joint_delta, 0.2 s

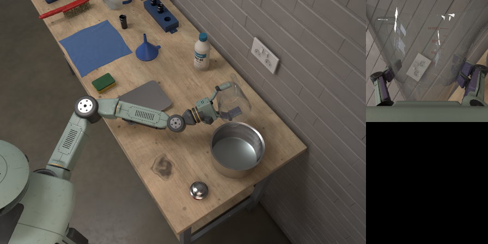R joints 2 103 90 93 13 -39 129, 703 -610 1111, 49 -83 27, -29 -45 -84, 111. Torso joints 539. Camera -87 -581 2198, 51 11 -86, 21 -98 -1

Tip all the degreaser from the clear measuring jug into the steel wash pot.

R501498484504425485478486
